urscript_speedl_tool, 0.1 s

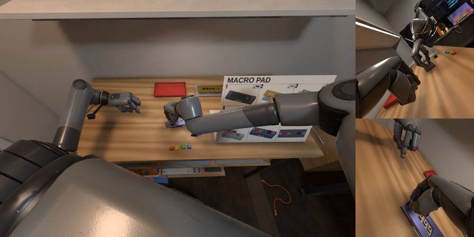R -29 557 368, 0 100 0, -55 1 84, 6, tips 17 36 123, 25 60 124, 6 57 124, -13 42 57. L -195 532 406, 53 85 6, -84 53 -9, 0, tips 23 -44 81, 23 -47 124, 6 -44 75, -13 -41 67. Head 22 56. Camera 598, 0 83 56, 100 0 0

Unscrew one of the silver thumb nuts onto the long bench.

speedl(in_tool([-0.005, -0.003, -0.001, 0.03, -0.02, -0.90]), a=5) # right
rq_move(255) # right
set_thumb([0.000, 0.000, 0.000]) # right
set_index([0.000, 0.000, 0.000]) # right
set_middle([0.000, 0.000, 0.000]) # right
set_ring([0.000, 0.000, 0.000]) # right
speedl(in_tool([0.000, 0.000, 0.000, 0.00, 0.00, 0.00]), a=5) # left
rq_move(255) # left
set_thumb([0.000, 0.000, 0.000]) # left
set_index([0.000, 0.000, 0.000]) # left
set_middle([0.000, 0.000, 0.000]) # left
set_ring([0.000, 0.000, 0.000]) # left
set_head([0.00, 0.00])
